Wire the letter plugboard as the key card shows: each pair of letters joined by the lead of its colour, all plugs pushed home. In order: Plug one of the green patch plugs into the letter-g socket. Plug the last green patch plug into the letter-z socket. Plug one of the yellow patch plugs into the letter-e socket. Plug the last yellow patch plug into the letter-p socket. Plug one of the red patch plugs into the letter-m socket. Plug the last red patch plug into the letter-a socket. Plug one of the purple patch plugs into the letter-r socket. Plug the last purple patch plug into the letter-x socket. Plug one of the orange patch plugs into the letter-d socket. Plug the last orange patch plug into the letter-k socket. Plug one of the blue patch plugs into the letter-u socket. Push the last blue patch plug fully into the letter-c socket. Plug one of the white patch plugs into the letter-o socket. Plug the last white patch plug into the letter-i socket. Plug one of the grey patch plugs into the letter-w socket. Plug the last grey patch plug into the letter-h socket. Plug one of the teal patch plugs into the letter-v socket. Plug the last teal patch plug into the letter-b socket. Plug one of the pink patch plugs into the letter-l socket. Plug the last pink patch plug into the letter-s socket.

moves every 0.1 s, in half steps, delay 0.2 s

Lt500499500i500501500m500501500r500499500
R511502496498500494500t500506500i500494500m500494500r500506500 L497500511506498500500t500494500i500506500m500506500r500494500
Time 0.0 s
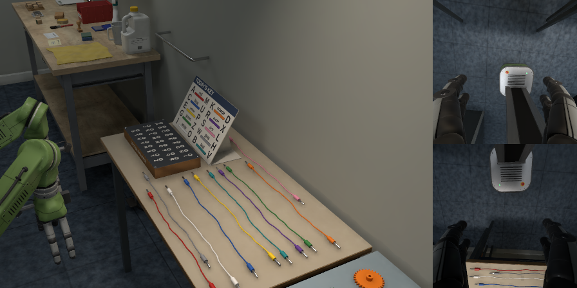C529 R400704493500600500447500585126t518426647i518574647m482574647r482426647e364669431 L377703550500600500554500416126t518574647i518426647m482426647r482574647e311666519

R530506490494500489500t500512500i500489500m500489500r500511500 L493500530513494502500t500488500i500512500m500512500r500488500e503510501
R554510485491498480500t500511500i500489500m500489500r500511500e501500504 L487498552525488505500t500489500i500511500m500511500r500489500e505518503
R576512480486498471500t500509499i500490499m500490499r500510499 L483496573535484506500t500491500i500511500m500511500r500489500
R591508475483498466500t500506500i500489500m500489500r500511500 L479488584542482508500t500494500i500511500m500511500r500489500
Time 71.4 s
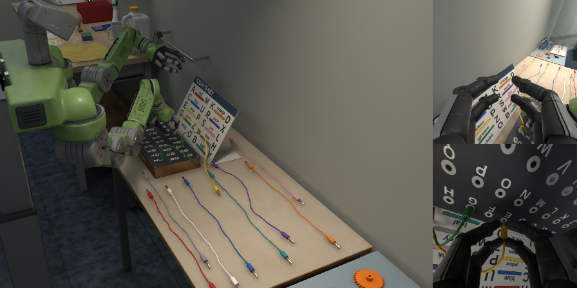C529 R455733706526588539416501554012t518485647i518514647m482506647r482489647e426694606 L464670730584536459457500410021t518519646i518482647m482482647r482519646e388668684

hold
R499510496
R499522498
R499528498
R499532498
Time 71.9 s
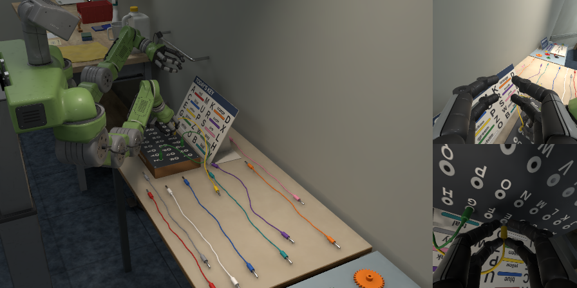C529 R455735706526588540416501554012t518485647i518514647m482506647r482489647e426694606 L464670730584536459457500410021t518519646i518482647m482482647r482519646e388668684

R501532497
R499534496i500501500
R501530496
R499522498
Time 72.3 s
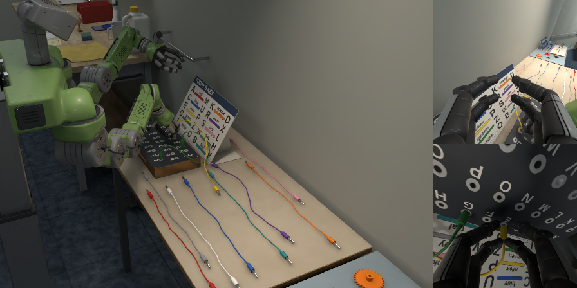C529 R456739706527587541416501554013t518485647i518514647m482506646r482489647e426695606 L463670729584536459457500410021t518519646i518482647m482482647r482519646e389668684

Rr500507498
R499514496
R498504492m500494498
R497494490
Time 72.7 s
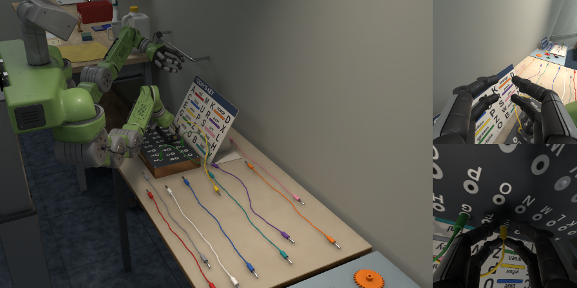C529 R456739707527587541416501554013t518485647i518515647m482506646r482489647e426695606 L463670729584536459457500410021t518519646i518482647m482482647r482519646e389668684

R498492492
hold
Rm500493497
hold
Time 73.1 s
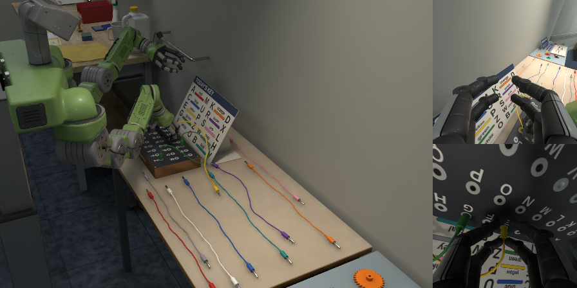C529 R456739706526588539416501554013t518485647i518515647m482506647r482489647e426696605 L464670730584536459457500410021t518519646i518482647m482482647r482519646e388668684

hold
hold
R499496498
R500496500
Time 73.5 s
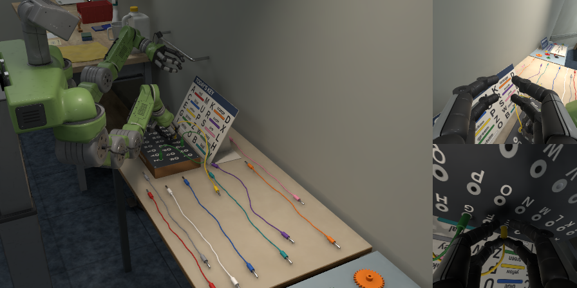C529 R455738706526588539416501554013t518485647i518515647m482505646r482490647e426695605 L464670730584536459457500410021t518519646i518482647m482482647r482519646e388668684

hold
hold
R499492496m500511501r500495500
R499486496500502500500t500496500i500504500m500517500r500490499
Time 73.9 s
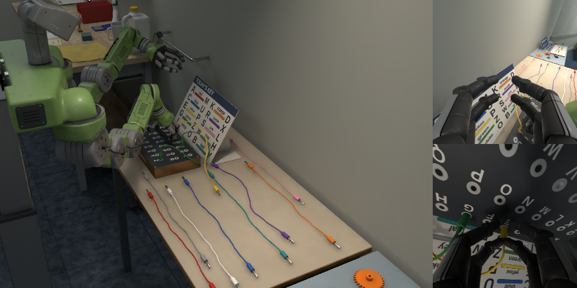C529 R455738706526588539416501554013t518485647i518515647m482505646r482490647e426695606 L464670730584536459457500410021t518519646i518482647m482482647r482519646e388668684

R498474492500504500500m500517500r500488499
R498462488498506501500m500507500r500494500
R503442478497520503500m500501500r500499500
R507428468495534506500m500498501
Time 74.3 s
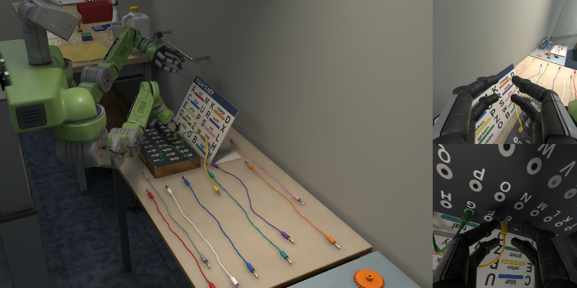C529 R455733705527588538417501556020t518481647i518518647m482521646r482480646e426694606 L464670730584536459457500410021t518519646i518482647m482482647r482519646e388668684

R513434462492546509500m500498500
R519446460489554512500
R525458461489556512500
R527468460490556514500 L503498495
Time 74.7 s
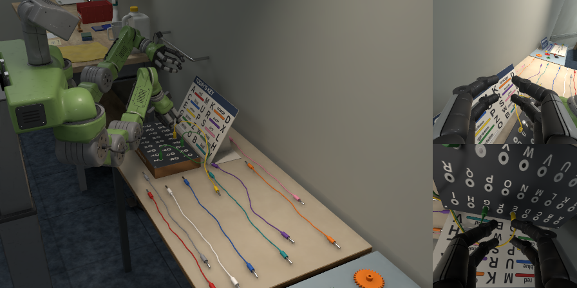C529 R458720698531592525439499579021t518481647i518518647m482519647r482481646e426685609 L464670730584536459457500410021t518519646i518482647m482482647r482519646e388668684

R531474459492556515500 L516498484500504500500e511508503
R533478458493556517500 L531502471501508502500
R534484456496554520500 L547512458503514503500e535522506
R538486454498554521500 L558526446504522505500e544520505
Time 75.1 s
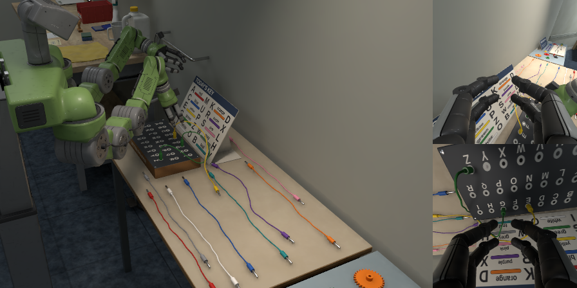C529 R465715690527596507476500597021t518481647i518518647m482518646r482481646e431673612 L467671727583536457454500411021t518519646i518482647m482482647r482519646e391669684

R540490454498554521500 L562538438504528507500
R542488453501552523500 L560544433506530506500
R542496447503552524500 L555556428506530506500
R546494446507552523500e553520475 L552554427506528506500e528498495
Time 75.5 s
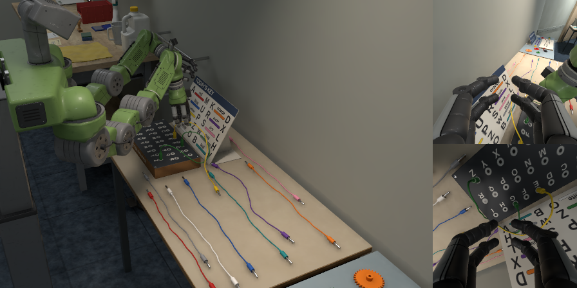C529 R473713680513599499516500599021t518481647i518518647m482518646r482481646e440666609 L480679715571541443438500422021t518519646i518482647m482482647r482519646e401672683

R549498442510550524500e554532466 L547556424506528506500
R552500439510550526500e553522454 L542554422506526505500e544520480
R555498434515548527500e551518444 L537554419506526505500e541530477
R557506429519546527500e550532434 L532560416506524505500
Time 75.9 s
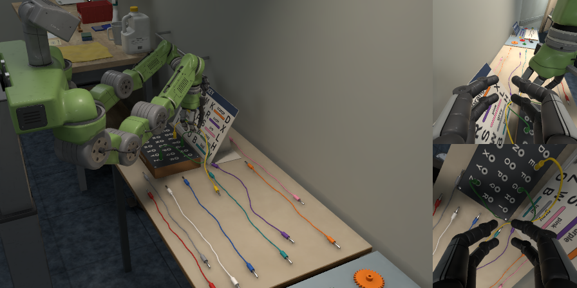C529 R484712670495600504552499586021t518481647i518518647m482518646r482481646e451670601 L490691699556546432423500436021t518519646i518482647m482482647r482519646e410673679

R562504424523546526500e545538425 L530554417505522503500
R566506416525544526500e541542418 L525556414503520503500
R568508411529538524500e539548412 L523554413504518501500e515518483
R570510409533532523500e534548407 L520554412504518501500e521530462
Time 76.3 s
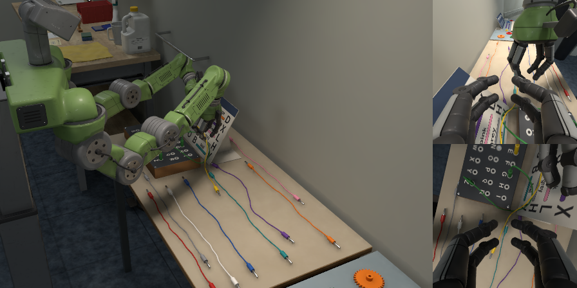C529 R497713654481595525578499563021t518481647i518518647m482518646r482481646e459679584 L497704681543550425413500450021t518519646i518482647m482482647r482519646e417680672

R568510405532524521500e532546414 L516554411503516501500e514526479
R566510405529518520500e522524455 L513554410503514501500e514546458
R559506416526512515500e528524437 L511552410502512499500e507530475
R547506429518508509500 L509558409500510500500
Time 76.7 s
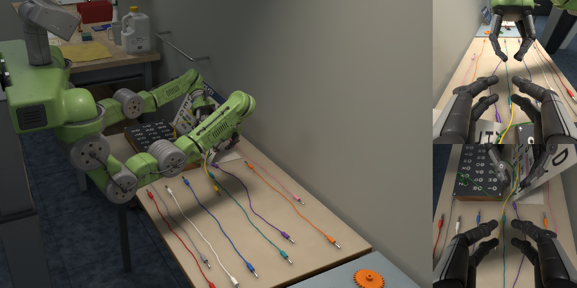C529 R512715635474582550589500546021t518481647i518518647m482518646r482481646e465688565 L501716662533552421408500461021t518519646i518482647m482482647r482519646e420688663

R534502447510504505500 L506558412500508500500
R520502464505502503500 L501562418500506500500
R509500482 L500558433497504499500
L499556450
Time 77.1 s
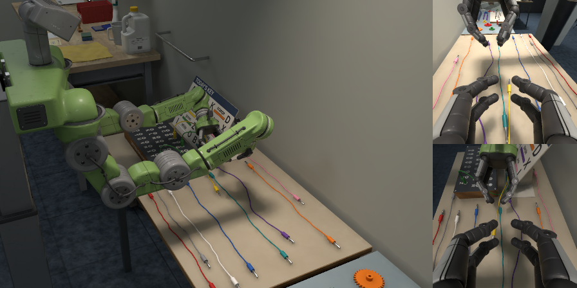C529 R520716623472575560591500542021t518481647i518518647m482518646r482481646e469691557 L503731641527552419405500468021t518519646i518482647m482482647r482519646e420696653

L497546471
L496532487
L496516495
Le505522503
